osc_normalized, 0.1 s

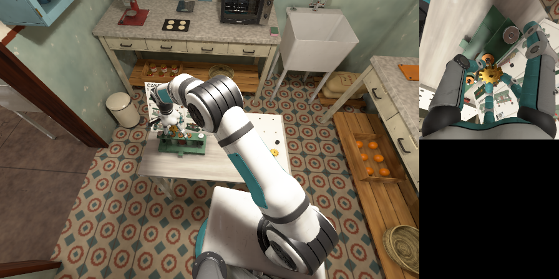R 473 497 138, 0 -1 -100, 99 -13 0, 43, tips 0 -24 146, 89 -29 145, 19 26 146, -19 26 146, -89 -29 145. Base. Camera 8 204 926, 49 10 -87, 20 -98 0

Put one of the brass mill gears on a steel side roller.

[-0.020, 0.006, -0.006, 0.000, 0.000, 0.000, 0.65, 0.000, 0.000, 0.000, 0.000, 0.000, 0.000, 0.000, 0.000, 0.000, 0.000, 0.000, 0.000, 0.000, 0.000, 0.000, 0.000, 0.000, 0.000]
